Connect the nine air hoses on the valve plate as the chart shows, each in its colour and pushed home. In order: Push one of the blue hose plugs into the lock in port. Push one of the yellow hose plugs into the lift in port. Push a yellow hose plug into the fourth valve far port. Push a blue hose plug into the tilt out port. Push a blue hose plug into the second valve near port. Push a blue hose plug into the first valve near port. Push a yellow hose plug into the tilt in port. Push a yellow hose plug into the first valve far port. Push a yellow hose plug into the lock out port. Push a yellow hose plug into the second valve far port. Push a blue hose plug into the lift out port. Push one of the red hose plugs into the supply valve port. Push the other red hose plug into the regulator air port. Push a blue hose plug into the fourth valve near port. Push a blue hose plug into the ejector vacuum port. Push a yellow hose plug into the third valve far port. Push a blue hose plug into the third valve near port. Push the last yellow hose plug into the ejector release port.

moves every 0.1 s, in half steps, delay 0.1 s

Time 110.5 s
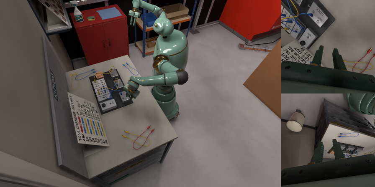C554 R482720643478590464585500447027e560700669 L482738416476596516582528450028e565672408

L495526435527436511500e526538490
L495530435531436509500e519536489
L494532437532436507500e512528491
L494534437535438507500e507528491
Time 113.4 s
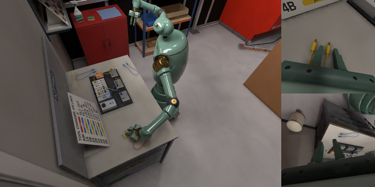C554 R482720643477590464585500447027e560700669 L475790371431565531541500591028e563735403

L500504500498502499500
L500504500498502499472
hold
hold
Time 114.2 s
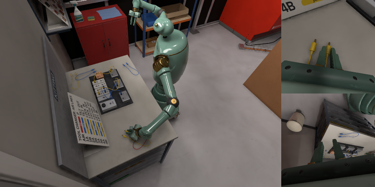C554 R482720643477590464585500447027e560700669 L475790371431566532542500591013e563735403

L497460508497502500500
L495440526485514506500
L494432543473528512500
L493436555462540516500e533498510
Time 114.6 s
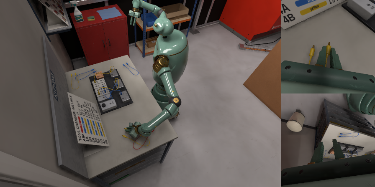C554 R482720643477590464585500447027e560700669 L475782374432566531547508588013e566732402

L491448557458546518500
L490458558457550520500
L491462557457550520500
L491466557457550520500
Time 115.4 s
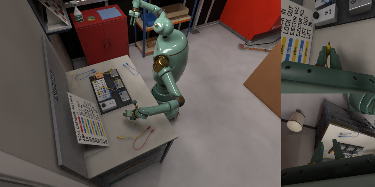C554 R482720643478590464585500447027e560700669 L471765397435568534575563518013e574734406

L491472554457552520500e492512501
L493474555458552521500e493514502
L492474552458552521500e492512501
L492474552458552521500e488510499
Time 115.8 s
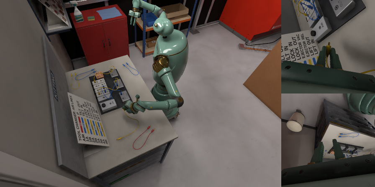C554 R482720643477590464585500447027e560700669 L469759410438570536559572463013e572738407

L492474552458552521500e484510498
L491476554460552522500e481512498
L490476555460552522500e481506495
L491480557460552522500e478508496
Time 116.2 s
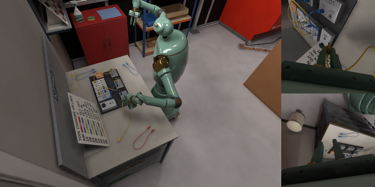C554 R482720643477590464585500447027e560700669 L468753421440571537527561426012e568740406

L493484558460552522500e477510497
L491492561462552523500e477510497
L491502561462552523500e476512499
L492518559462552523500e479522504
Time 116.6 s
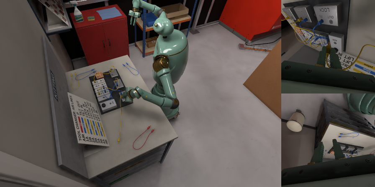C554 R482720643478590464585500447027e560700669 L466752432442572538491541409012e565741406

L493532555462552523500e483528509
L494548543466550521500e493528512
L497560530470544519500e505514509
L499564517476532514500e514504505
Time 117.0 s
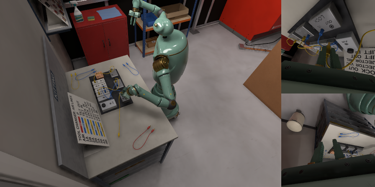C554 R482720643478590464585500447027e560700669 L464761443444573540450509414012e561747408

L501558508484522511500e516496502
L502544504491510505500e513496503
L503530500e510494500
L502514501500500500500
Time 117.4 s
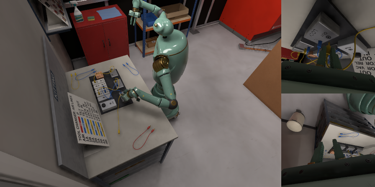C554 R482720643477590464585500447027e560700669 L464770445444573540441500419012e564746408

hold
L500500500
L501500498
hold
L502504504
L502508507e504490495
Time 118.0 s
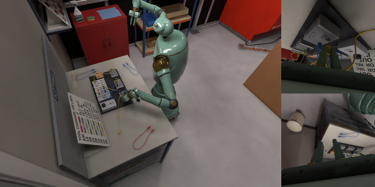C554 R482720643477590464585500447027e560700669 L464772445445573540441500419012e564746408

L501508506e503486492
L500508503e503486492
L500512500e502488494
L501514498e504490495
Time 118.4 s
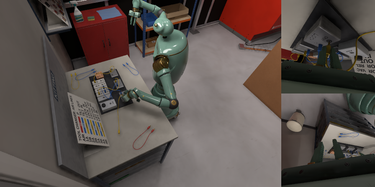C554 R482720643477590464585500447027e560700669 L464774446445573540441500419012e565743407

Le502492497
hold
hold
hold
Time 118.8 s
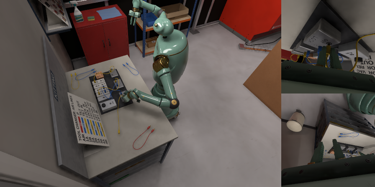C554 R482720643477590464585500447027e560700669 L465775446445573540441500419012e565742406

L500510500
L500520500e501496498
L500524500e501490496
L498526499e496490495
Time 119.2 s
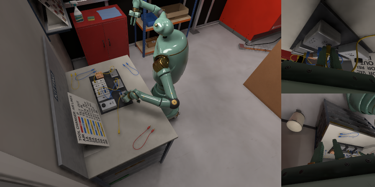C554 R482720643477590464585500447027e560700669 L465776446444572540441500419012e565742406

Le496492495
hold
L498512499
L498506499
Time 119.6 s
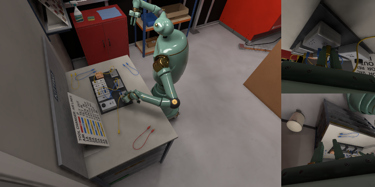C554 R482720643477590464585500447027e560700669 L465777446444572541441500419012e566740405

hold
hold
hold
L498502499
L498500499498498499514
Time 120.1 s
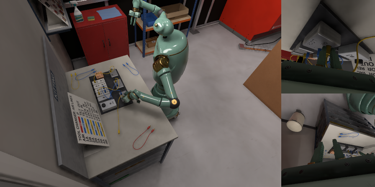C554 R482720643477590464585500447027e560700669 L465777446444572541441500419012e565739405

hold
L500498500
hold
hold
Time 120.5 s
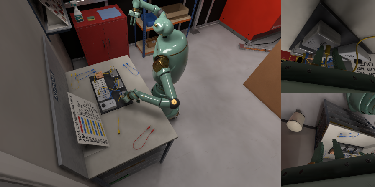C554 R482720643477590464585500447027e560700669 L464777446444573540442500419026e565739405

hold
L512484491
L524466483e526492505
L533446477e535486507
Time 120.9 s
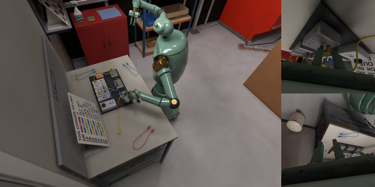C554 R482720643478590464585500447027e560700669 L465776445444573540442500419026e566739405

L532434475e532480505
L519434479e515474497
L499440484e494474488
L485442483e478474483
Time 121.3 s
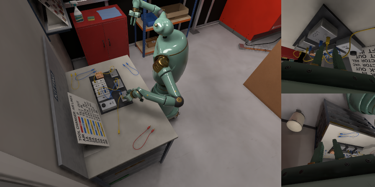C554 R482720643477590464585500447027e560700669 L471764440444573539442500418026e572735406

L476442476e472476481
L472446468e466476481
L469452461e465478483
L466460459502500501500e463484486
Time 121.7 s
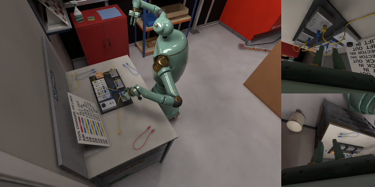C554 R482720643477590464585500447027e560700669 L466751434445573539442500419026e565728401

L464464459
L468470463
L475478468500500500500
L483486476
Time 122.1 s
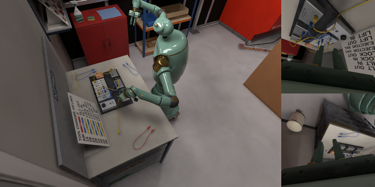C554 R482720643477590464585500447027e560700669 L460745427445573540442500419026e559726399

L488494486
hold
hold
hold
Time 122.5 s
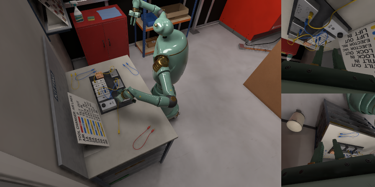C554 R482720643477590464585500447027e560700669 L457743423445573540442501419026e557724398

hold
L503504487
L503508470496502499500
L504518452481504498500e500502500
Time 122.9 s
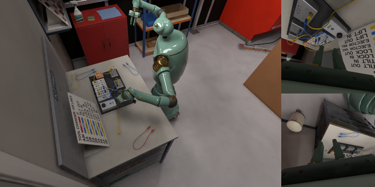C554 R482720643477590464585500447027e560700669 L457744422445573540442500419026e557724398

L504528442465506496505e496500499
L504532437452510493500e490494497
L505532435445512490500
L505532438443514486497
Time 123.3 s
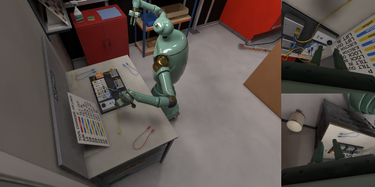C554 R482720643478590464585500447027e560700669 L458750408450585519436478426031e555723398

L504532440441516482500
L504530442440516479500
L504530442443516476500e468482495
L504530442444518471500e465486496
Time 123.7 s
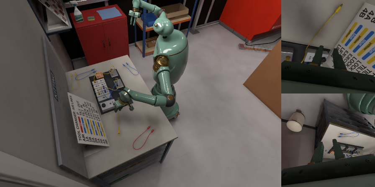C554 R482720643477590464585500447027e560700669 L459756397461592491426463444028e552719397

L504530442445518470500
L505532445447518467500
L505534445449516465500
L503536447451516462500
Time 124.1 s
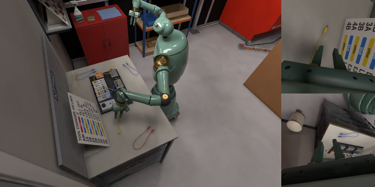C554 R482720643477590464585500447027e560700669 L460764384481588456410466472028e541714396

L505540448454514459500
L504544450458512457500
L504546452462510461500
L504550460469508465500
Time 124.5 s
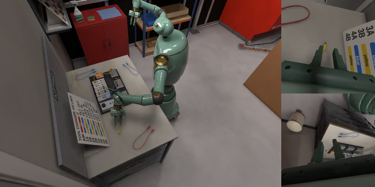C554 R482720643477590464585500447027e560700669 L460772374498576435402485486028e532712396

L503550470478506473500
L502542481487504485500
L502530491
L501516498
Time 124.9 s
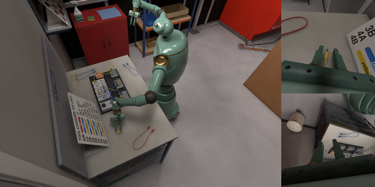C554 R482720643478590464585500447027e560700669 L461782368507565425400500491028e520712399

hold
hold
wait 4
L499498502
hold
